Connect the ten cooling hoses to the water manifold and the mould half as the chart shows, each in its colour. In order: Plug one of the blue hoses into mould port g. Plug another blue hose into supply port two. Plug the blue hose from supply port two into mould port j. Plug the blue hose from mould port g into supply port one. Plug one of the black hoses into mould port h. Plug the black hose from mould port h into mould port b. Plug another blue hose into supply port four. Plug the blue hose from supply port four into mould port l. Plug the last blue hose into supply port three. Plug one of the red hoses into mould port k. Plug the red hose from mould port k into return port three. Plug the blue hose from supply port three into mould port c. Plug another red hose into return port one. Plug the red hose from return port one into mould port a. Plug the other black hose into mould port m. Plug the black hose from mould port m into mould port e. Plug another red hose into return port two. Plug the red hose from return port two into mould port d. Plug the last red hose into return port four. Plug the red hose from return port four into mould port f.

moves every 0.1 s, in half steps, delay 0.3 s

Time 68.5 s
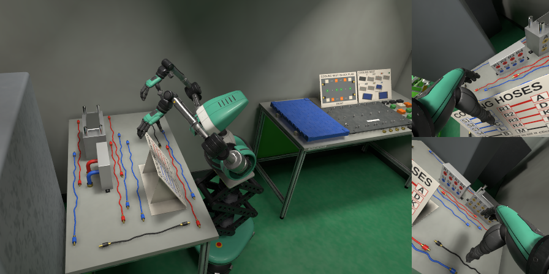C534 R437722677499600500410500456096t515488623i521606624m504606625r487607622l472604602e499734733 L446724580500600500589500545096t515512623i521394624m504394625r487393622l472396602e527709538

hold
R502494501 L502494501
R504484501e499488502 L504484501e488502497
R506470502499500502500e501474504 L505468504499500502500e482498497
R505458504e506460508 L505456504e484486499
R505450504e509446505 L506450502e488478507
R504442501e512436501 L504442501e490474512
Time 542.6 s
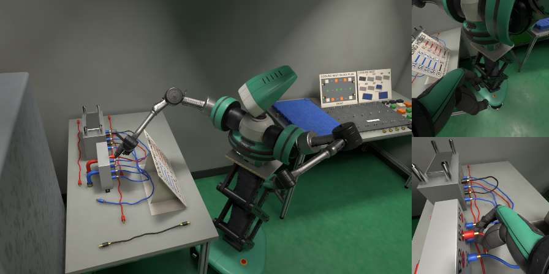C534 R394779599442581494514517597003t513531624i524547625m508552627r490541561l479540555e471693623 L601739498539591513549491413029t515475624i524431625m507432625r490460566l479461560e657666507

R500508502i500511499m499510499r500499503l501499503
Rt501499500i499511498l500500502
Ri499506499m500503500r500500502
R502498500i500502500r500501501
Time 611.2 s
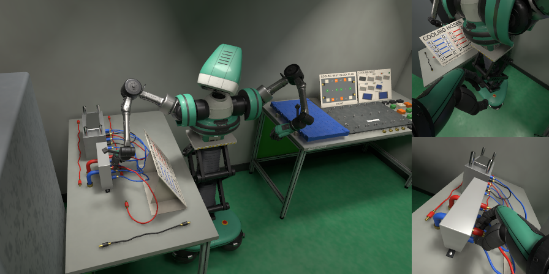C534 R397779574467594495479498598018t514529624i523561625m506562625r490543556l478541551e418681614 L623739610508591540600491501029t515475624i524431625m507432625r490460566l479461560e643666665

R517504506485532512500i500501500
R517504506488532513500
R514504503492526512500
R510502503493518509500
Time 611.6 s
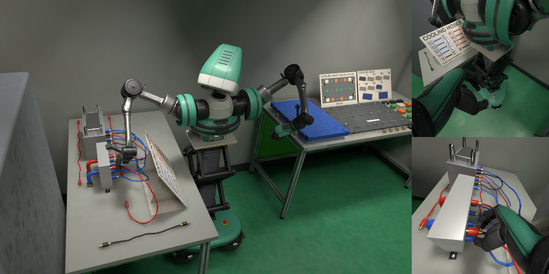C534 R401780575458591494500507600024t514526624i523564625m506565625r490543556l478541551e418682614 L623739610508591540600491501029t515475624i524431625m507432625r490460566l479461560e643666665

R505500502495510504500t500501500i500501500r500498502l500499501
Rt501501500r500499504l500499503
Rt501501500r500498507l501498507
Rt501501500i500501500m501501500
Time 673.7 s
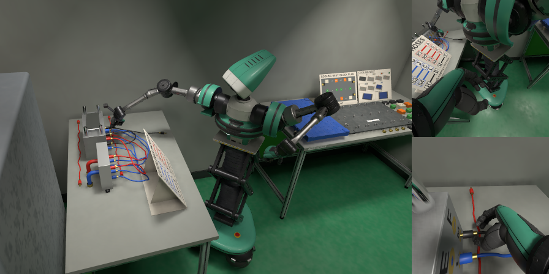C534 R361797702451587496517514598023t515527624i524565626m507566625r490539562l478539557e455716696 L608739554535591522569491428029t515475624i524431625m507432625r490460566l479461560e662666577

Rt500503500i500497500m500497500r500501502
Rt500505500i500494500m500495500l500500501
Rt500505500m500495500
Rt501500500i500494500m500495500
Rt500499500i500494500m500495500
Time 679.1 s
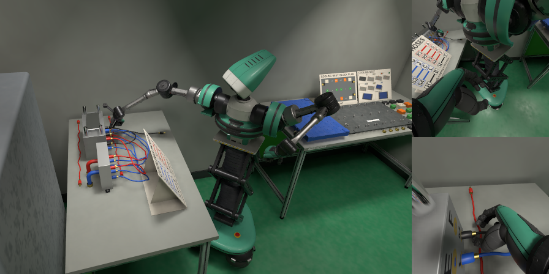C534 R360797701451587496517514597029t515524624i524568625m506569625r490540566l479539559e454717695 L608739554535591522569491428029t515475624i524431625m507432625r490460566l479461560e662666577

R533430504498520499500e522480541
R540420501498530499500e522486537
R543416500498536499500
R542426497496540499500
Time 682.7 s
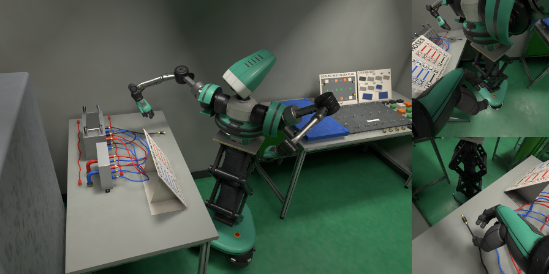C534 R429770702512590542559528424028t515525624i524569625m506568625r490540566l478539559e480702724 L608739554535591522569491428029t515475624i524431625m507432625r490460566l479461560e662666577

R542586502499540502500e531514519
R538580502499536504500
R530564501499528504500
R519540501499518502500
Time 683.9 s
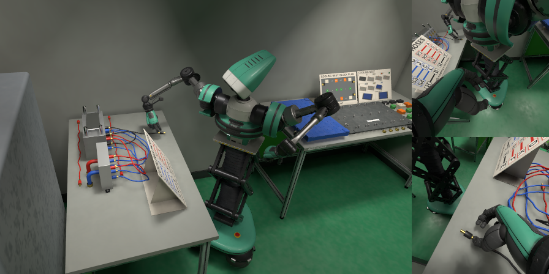C534 R442795703527592527522521405028t515525624i524569625m506568625r490540566l478539559e491708730 L608739554535591522569491428029t515475624i524431625m507432625r490460566l479461560e662666577

R510536523468512494500
R507538516480508496500
R504538506492504499500
R502532501
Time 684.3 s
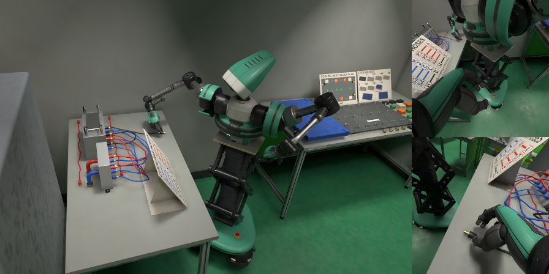C534 R444801707533595502514497401028t515525624i524569625m506568625r490540566l478539559e494718732 L608739554535591522569491428029t515475624i524431625m507432625r490460566l479461560e662666577

R500522500
hold
hold
hold
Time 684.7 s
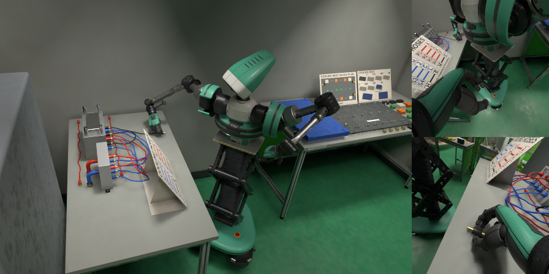C534 R445808708533594497512493401028t515526624i524569625m506568625r490540566l478539559e492722731 L608739554535591522569491428029t515475624i524431625m507432625r490460566l479461560e662666577

Rt500504500i500496500m500496500
hold
Rt500505500i500496500m500496500
Rt499504500i500496500m500496500
Rt499504500i500496500
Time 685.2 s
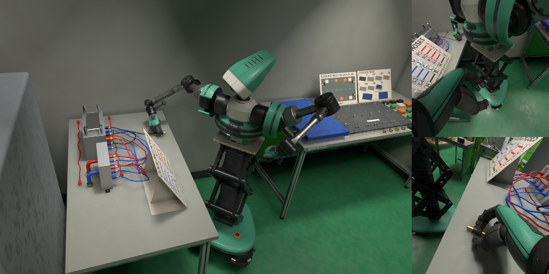C534 R445808708533594498512493401022t516528624i524565625m506565625r490540566l478539559e492722731 L608739554535591522569491428029t515475624i524431625m507432625r490460566l479461560e662666577

Rt499504500i500496500m500496500
Rt500499500i499500500m500496500
Rt500503499i499499500m500499500
Rt501511497i499495499m499497499r500500498l501500499
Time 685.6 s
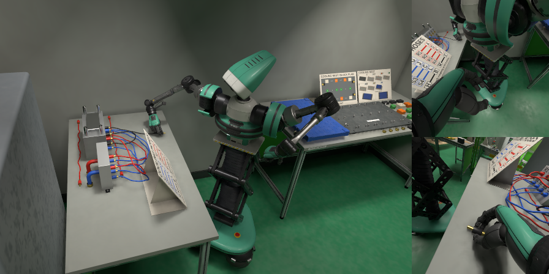C534 R445808708533594498512493401016t515531625i524562625m507562625r490540566l478539559e492722731 L608739554535591522569491428029t515475624i524431625m507432625r490460566l479461560e662666577

R499500502t501518494i499492497m499494497r500500497l501500497
Rt501519494i499491497m499493497
R500500500i499490497m500492497r500500497l501500497
Rt501512497i499493498m500494498r500500497l501501497
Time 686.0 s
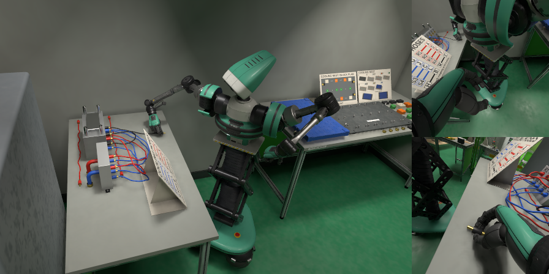C534 R445808708533594497512493401014t515533624i524561625m506562625r490540564l479539558e492722731 L608739554535591522569491428029t515475624i524431625m507432625r490460566l479461560e662666577

hold
Rr500500497l500500498
Ri499494498l500500498
Rt502513496r500501497l500500498
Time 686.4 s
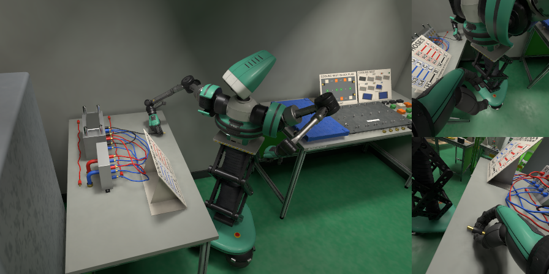C534 R445808708533594498512493401013t515533624i524561625m506562625r490540561l479540555e492722731 L608739554535591522569491428029t515475624i524431625m507432625r490460566l479461560e662666577

hold
hold
Rr499501499l500501499
R502500501
hold
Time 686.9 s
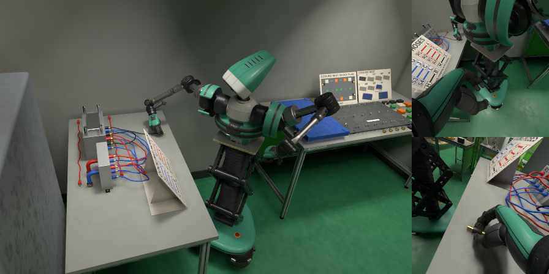C534 R445808708533594498512493401013t515533624i524561625m506562625r491541558l479540552e492722731 L608739554535591522569491428029t515475624i524431625m507432625r490460566l479461560e662666577

Rr500501499l500501499
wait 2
R500482500
R498460499500498500500
R493432497500492500500e509472506
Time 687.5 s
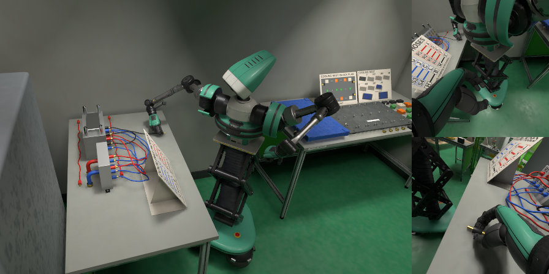C534 R445808708533594498512493401013t515533624i524561625m506562625r490542556l478541551e493722731 L608739554535591522569491428029t515475624i524431625m507432625r490460566l479461560e662666577

R487412495500484500500e501470503
R479398494500474500500i499493498r500501499
R473392492500466500500t502515495i498492497m500493497
R468390489501462498500t502517494i498491497m500492497
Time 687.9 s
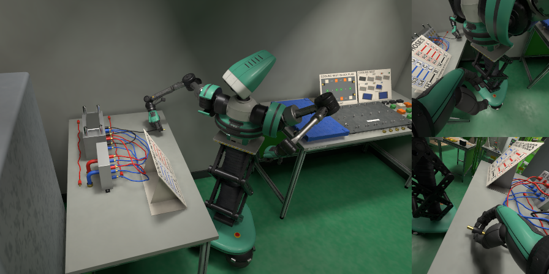C534 R443792708532595500520494402013t515533624i524561625m506562625r490542556l478541551e494716732 L608739554535591522569491428029t515475624i524431625m507432625r490460566l479461560e662666577

R468392489501462498500t502518494e458450475
R468402489499460497500m499492496e451444466
R470414490499458497500e449444460
R470434490501458498500e451452457
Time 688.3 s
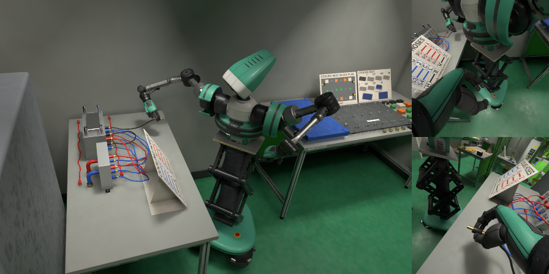C534 R438773706531595508541494409013t515533624i523561625m507562625r490543556l478542551e488707729 L608739554535591522569491428029t515475624i524431625m507432625r490460566l479461560e662666577

R470450490501460498500e453460456
R470468490501460498500e456470454
R471480491500460500500e459474456
R473492492500458500500t502515494m500493497e463478457
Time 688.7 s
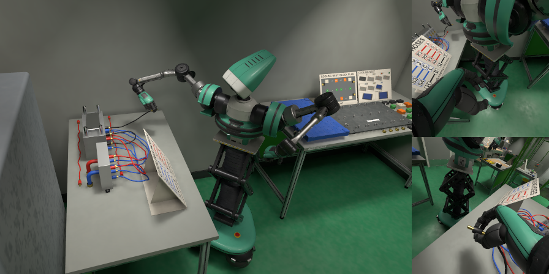C534 R431758705528595517566494425013t515533624i523561625m506562625r490543556l478542551e478697721 L608739554535591522569491428029t515475624i524431625m507432625r490460566l479461560e662666577

R475498492500458500500t501512496i499493498m500495498e465482458
R475500492500460500500e469484460
R475500492500460500500e473484459
R475498492500460500500e476486463
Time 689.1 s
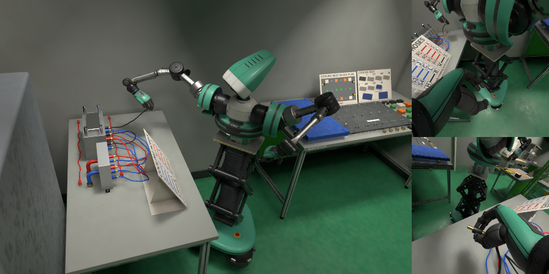C534 R425755703522595524585494447013t515533624i523561625m506561625r490543556l478542551e470692712 L608739554535591522569491428029t515475624i524431625m507432625r490460566l479461560e662666577

R475500492502460501500e480486464
R475500492500460500500e481484462
R474498494500460500500e483480461
R474498494500460500500e487478463
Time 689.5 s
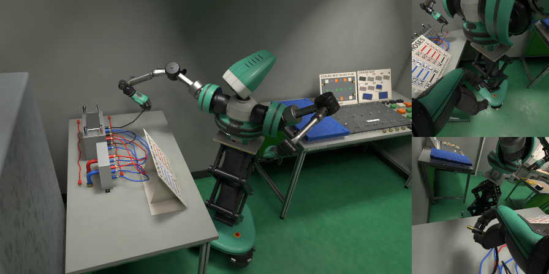C534 R420756702514594530596494474013t515533624i523561625m506562625r490543556l478542551e465689704 L608739554535591522569491428029t515475624i524431625m507432625r490460566l479461560e662666577

R474498494500460500500e491476462
R475500492500460500500e496474462
R476498495500460500500e497472460
R474498494499458502500e499472465
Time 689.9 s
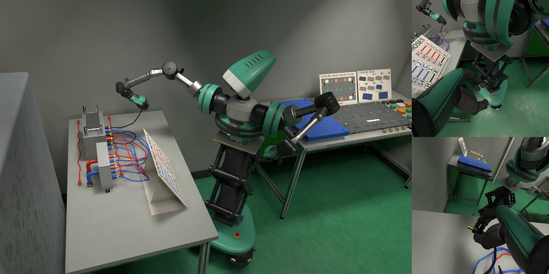C534 R414756701505594533600494502013t515533624i523561625m506562625r490543556l478542551e462685696 L608739554535591522569491428029t515475624i524431625m507432625r490460566l479461560e662666577

R474498494499458502500
R474498494500460500500m499494498
R476498495500460500500
R476500495500460500500
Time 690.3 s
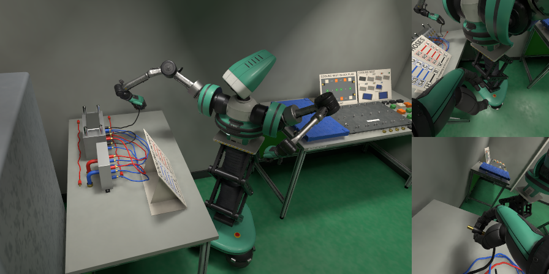C534 R408756700495594533595494532013t515533624i523561625m506562625r490543556l478542551e461680689 L608739554535591522569491428029t515475624i524431625m507432625r490460566l479461560e662666577

R474500494500460500500
R474498494500460500500
R474498494499460502500
R476498495499460502500
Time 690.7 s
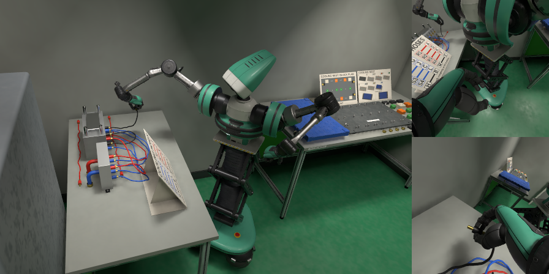C534 R403756698486594530582494557013t515533624i523561625m506562625r490543556l478542551e461678688 L608739554535591522569491428029t515475624i524431625m507432625r490460566l479461560e662666577

R475500497500460500500
R474498496500460500500t500512497
R474500496500460500500
R474502494500458500500
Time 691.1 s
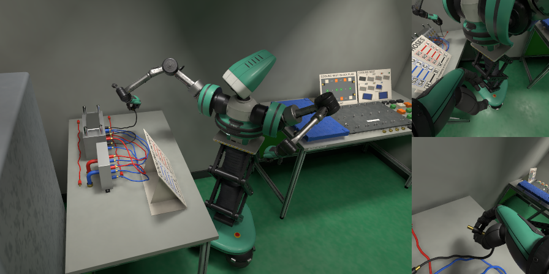C534 R397755697478594525562494578013t515533624i523561625m506562625r490543556l478542551e463676688 L608739554535591522569491428029t515475624i524431625m507432625r490460566l479461560e662666577

R474504494500458500500
R472510495498460499500t501513496
R472516495498460499500t501515495i499492497m500493497
R472524495500460500500t501517494
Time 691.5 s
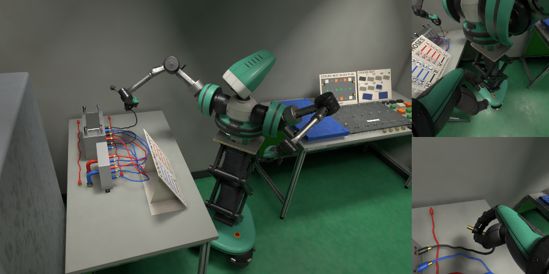C534 R391756696472594517536494593013t515533624i523561625m506562625r490543556l478542551e465673689 L608739554535591522569491428029t515475624i524431625m507432625r490460566l479461560e662666577

R469530496499460502500t502518494i499491497m500492496
R468538494499460502500
R468544494500460500500
R467548496500460500500
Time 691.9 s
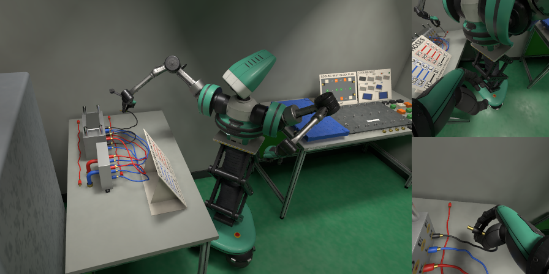C534 R385761695468594508508494599013t514533624i523561625m506562625r490543556l478542551e466674691 L608739554535591522569491428029t515475624i524431625m507432625r490460566l479461560e662666577

R469550496500460500500
R474542496497468501500
R479530498499476502500
R489516500
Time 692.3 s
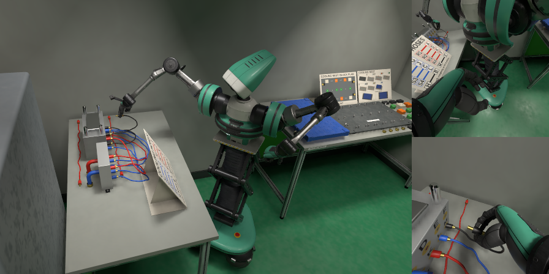C534 R378770693467595499480494598013t515533624i523561625m506562625r490543556l478542551e464677692 L608739554535591522569491428029t515475624i524431625m507432625r490460566l479461560e662666577

R498506499500496500500
Rt501512496i499494498m500494498
R500498500
R498498499
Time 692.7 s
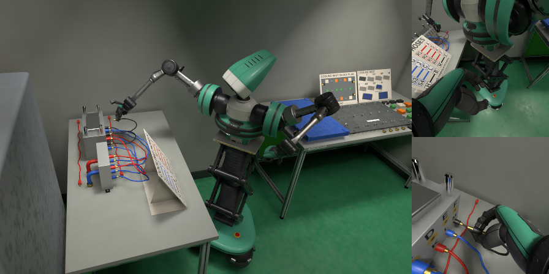C534 R375775693467594495469494595013t515533624i523561625m506562625r490543556l478542551e463680692 L608739554535591522569491428029t515475624i524431625m507432625r490460566l479461560e662666577

R487502495499500502500
R474510490
R461514484499498502500
R454516482499498504500
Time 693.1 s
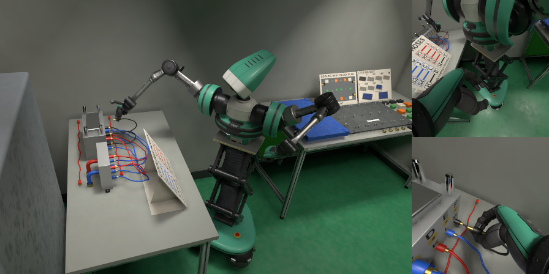C534 R374775692467594495469495595013t515533624i523561625m506562625r490543556l478542551e462680692 L608739554535591522569491428029t515475624i524431625m507432625r490460566l479461560e662666577

R457512483t502513496i499493498
R465508486t502515496i499492498m500493497
R472502489t502513496i499493498m500494497
R480500492t502512497i499494498
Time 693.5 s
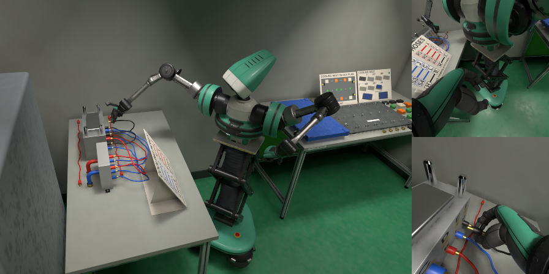C534 R366778689466594494468495595013t515533624i523561625m506562625r490543556l478542551e458689692 L608739554535591522569491428029t515475624i524431625m507432625r490460566l479461560e662666577

R487498495
R492500499
hold
R498500499499500502500
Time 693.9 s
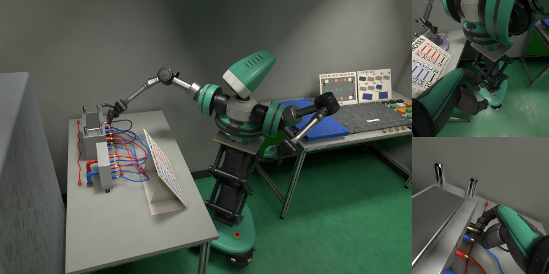C534 R361778687466594494468495595013t515532625i523561625m507561624r490543556l478542551e456694691 L608739554535591522569491428029t515475624i524431625m507432625r490460566l479461560e662666577

hold
hold
hold
R493500497500504500500t502516495i499493498m499494498
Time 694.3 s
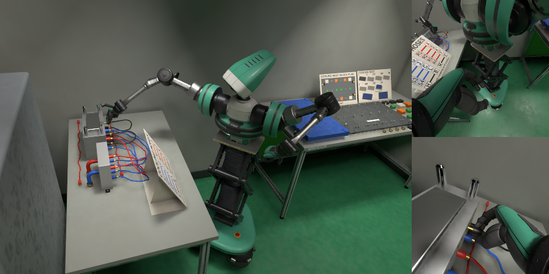C534 R360778687465593493468495595013t515532625i523560625m507561624r490543556l478542551e456694691 L608739554535591522569491428029t515475624i524431625m507432625r490460566l479461560e662666577

R489500496500508500500t502518494i499492497m499493497
R488500493500510500500t503519493i499491497m499492497
R487500495t505521492i499490497m500490496
R489502496t506523491i498489496m500489495
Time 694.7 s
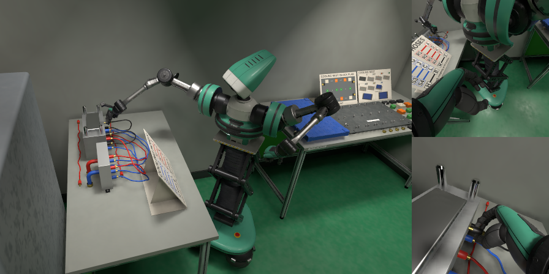C534 R359778687465593495472495596013t513533624i523560625m506562625r490543556l478542551e455696691 L608739554535591522569491428029t515475624i524431625m507432625r490460566l479461560e662666577

R491502496500498500500t507524491m499488495
hold
hold
R496500499
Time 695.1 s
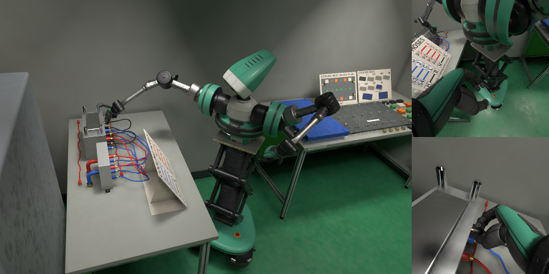C534 R358778686465594496473494596012t513533624i523560625m506562625r490543556l478542551e454699691 L608739554535591522569491428029t515475624i524431625m507432625r490460566l479461560e662666577

hold
Rt505519493i499492497m500491496
R498500499t502506498i500497499m500497499
R500500500t500499500i500501500m500501500
R504502501495506502500t500499500i500501500
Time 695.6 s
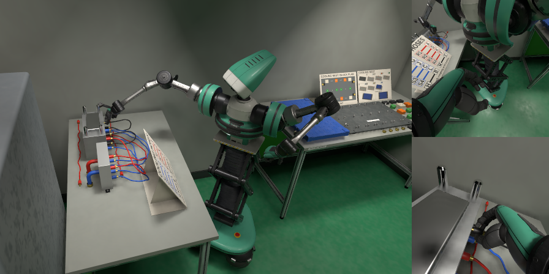C534 R358778686465594495473494596012t513533624i523560625m505562625r490543556l478542551e454699691 L608739554535591522569491428029t515475624i524431625m507432625r490460566l479461560e662666577

R507502503492514503500t500499500i500502500m500502500
R513502505490524504500t500498500i500502500m500502500
R517502507487528506500t500497500i500503500m500503500
R519504507486530507500m500502500
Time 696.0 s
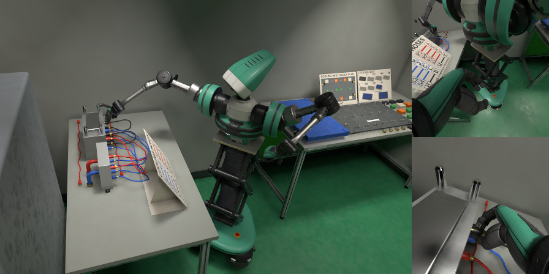C534 R359778686463593494477497597017t513531624i523562625m505564625r490543556l478542551e455698691 L608739554535591522569491428029t515475624i524431625m507432625r490460566l479461560e662666577

R519502507486530509500t501498500i500502500r500499502l500499501
R517502507486532509500r500498506l500498505
R517502507487530510500t502500500i500501500m501500500r500499504l500499504
R515502506491526507500r500497504l501499506
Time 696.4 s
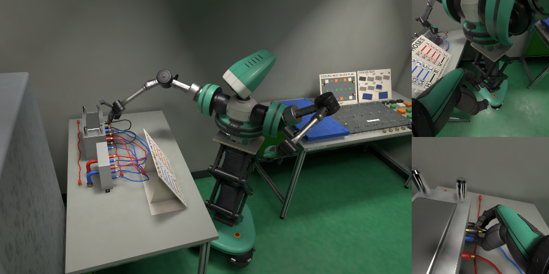C534 R362779688457590494498506600022t513528624i523564625m505566625r490543556l478541551e455697692 L608739554535591522569491428029t515475624i524431625m507432625r490460566l479461560e662666577

R509500504493518506500t501500500i501501500r500499505
R504500501497510503500l501499504
R502500501r500501503l500500502
Rr500500502
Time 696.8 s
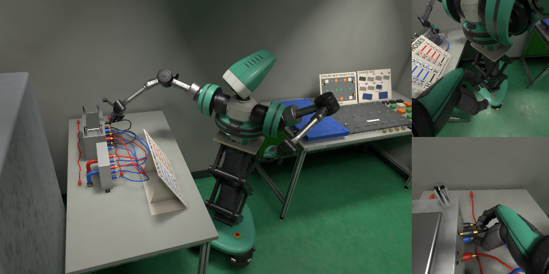C534 R365779689451587496515514598023t515527624i523565625m506566625r490539562l479539557e455697692 L608739554535591522569491428029t515475624i524431625m507432625r490460566l479461560e662666577

hold
Rt500503500i500498500m500498500
Rt500505500i500496500m500496500
Rm500496500
Rt500504500i500496500m500496500
Rt500504500i500496500m500496500
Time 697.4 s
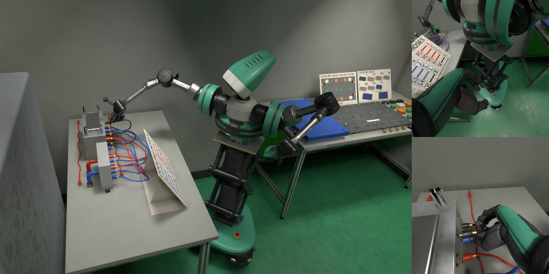C534 R365779689450587496517514598021t515529624i524565625m506565625r490540566l479539559e455697692 L608739554535591522569491428029t515475624i524431625m507432625r490460566l479461560e662666577

Rt500499500i500496500m500496500
Rt500499500i500496500m500495500
Ri500496500m500495500
Ri500496500m500495500
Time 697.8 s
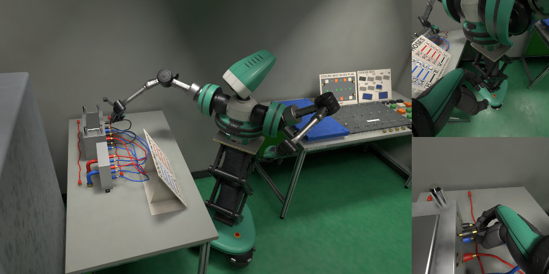C534 R365779689451587496517514598013t515532625i524560625m506560625r490540566l479539559e455697692 L608739554535591522569491428029t515475624i524431625m507432625r490460566l479461560e662666577

Ri500495500m500494500
Ri499495500m500494499
Ri499495500m500493499
Ri500495499m500493499
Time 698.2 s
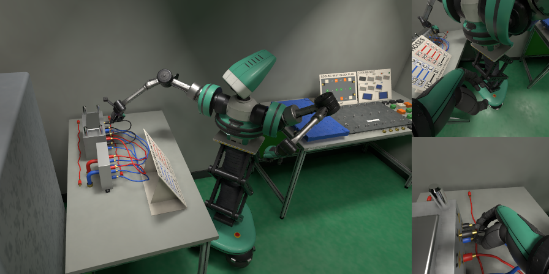C534 R365779689451587496517514598010t514530625i524555625m507556626r490540566l479539559e455697692 L608739554535591522569491428029t515475624i524431625m507432625r490460566l479461560e662666577

Rt501504499i500498499m499495499
Rt501511498i499497499m499496498r500500499
Rt502517496i498495498m499494496r500500497l500500497
Rt503520494i498493497m499492495l501500497
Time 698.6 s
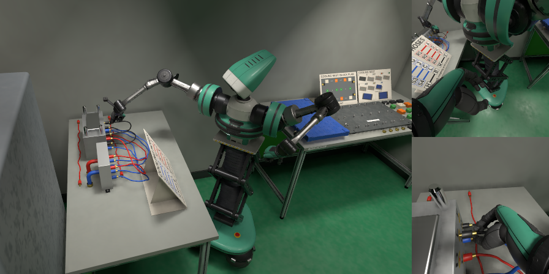C534 R365779689451587496517514598007t514528625i524550625m507551627r490540566l479539559e455697692 L608739554535591522569491428029t515475624i524431625m507432625r490460566l479461560e662666577

Ri498492497r500500497
Rt502514496i498494498m499494497r500500497l501501498
Rt502510498i498496499m500496498r500500497l500500498
R498500499r500500497l500500498
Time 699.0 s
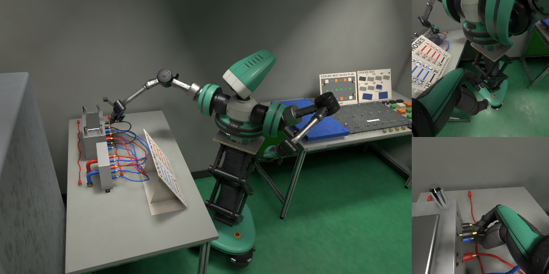C534 R365779689450587496517514598004t514531625i524550625m507551626r490540563l479539557e455697692 L608739554535591522569491428029t515475624i524431625m507432625r490460566l479461560e662666577

R491502496r500501498l500500498
R484502491m499494497
R480502490t503512497i499494498m499493497r499501499l500501499
R478502489t504513497i499493498r499501498l500501499
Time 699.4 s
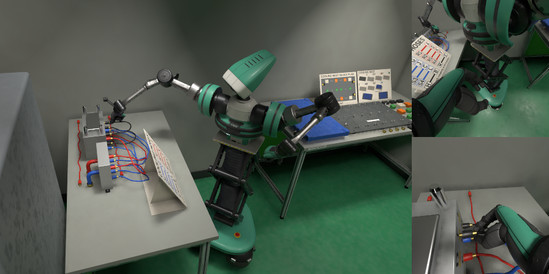C534 R365779689451587496517514598005t513531625i524551626m507552626r491540560l479540554e455697692 L608739554535591522569491428029t515475624i524431625m507432625r490460566l479461560e662666577

R478502491t504514496i498492497m499492497l500501498
R480502492t505514496m499491496r500501498
R483500489t506515495i497491496m499490495l500501499
R485498488i497490496m499489495r500501499l500501499
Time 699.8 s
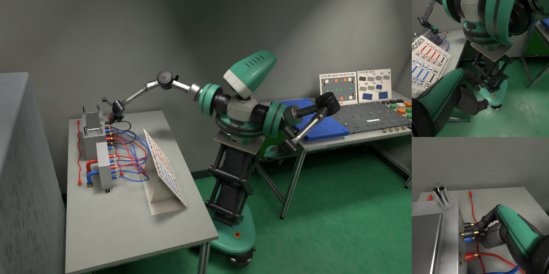C534 R363779688451587497517514598002t511534624i525551626m507552626r490541558l478541553e454701692 L609739554535591522569491428029t515475624i524431625m507432625r490460566l479461560e662666577

R484496492t506514496m498489495r500501499
R483494495r500501499
R486500499
R487502499
